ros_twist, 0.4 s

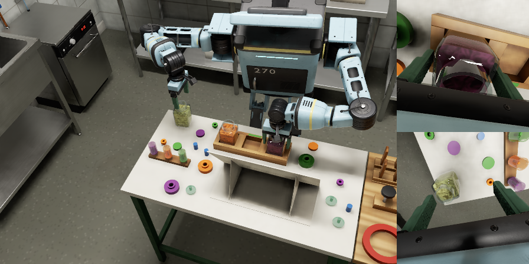R 294 -391 242, 0 0 -100, 99 -13 0, 96. L 348 35 76, 0 0 -100, -13 -99 0, 92. Base. Camera 1456 115 1410, -62 -24 -74, -25 96 -11

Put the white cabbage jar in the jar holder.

right_twist: {linear: {x: 0.000, y: 0.000, z: 0.000}, angular: {x: 0.00, y: 0.00, z: 0.00}}
right_gripper: {position: 0.096}
left_twist: {linear: {x: 0.001, y: -0.001, z: 0.084}, angular: {x: 0.00, y: 0.00, z: 0.00}}
left_gripper: {position: 0.092}
cmd_vel: {linear: {x: 0.000, y: 0.000}, angular: {z: 0.000}}
